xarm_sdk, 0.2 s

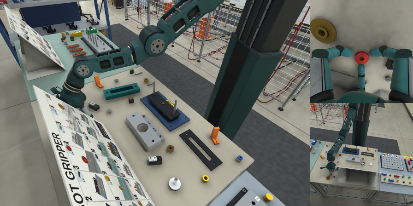R 657 140 -2, 0 0 -100, -91 -42 0, 46, tips 0 -31 136, 27 16 136, -27 16 136. Base. Camera 433 659 551, -13 -72 -68, -99 14 4
arm.set_servo_cartesian([657.1, 139.7, -1.9, 180.0, -0.1, -65.0])
arm.set_gripper_position(264)
arm.move_thumb(0.0, -31.2, 136.5)
arm.move_index(27.0, 15.6, 136.2)
arm.move_middle(-27.1, 15.6, 136.4)
base.move(0.0, 0.0, 0.0)

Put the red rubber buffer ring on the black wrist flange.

arm.set_servo_cartesian([657.1, 139.5, -3.1, 180.0, -0.2, -65.0])
arm.set_gripper_position(267)
arm.move_thumb(0.0, -31.0, 136.8)
arm.move_index(26.8, 16.1, 136.1)
arm.move_middle(-27.1, 16.1, 136.9)
base.move(-0.1, 0.0, 0.0)
